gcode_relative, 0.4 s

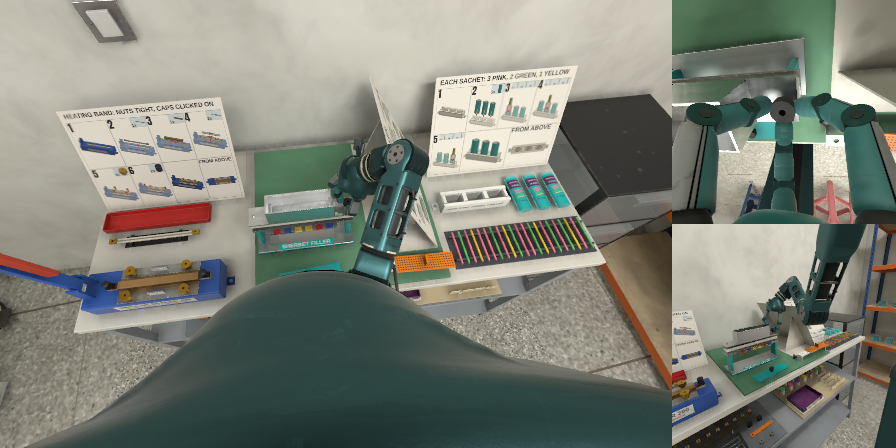R 497 -90 164, 5 16 -99, -60 -79 -16, 20, tips 0 -22 151, 17 10 150, -11 6 150. Base. Head -7 62. Camera 93 -9 824, 47 -6 -88, -12 -99 0

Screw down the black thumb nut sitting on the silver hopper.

G91 G1 X-0.9 Y0.7 Z-0.4 A-0.2 B0.3 C-24.6 S0.0
M100 (thumb) 0.0 19.0 -11.3
M100 (index) -22.2 -13.1 -19.2
M100 (middle) 21.8 -12.7 -20.5
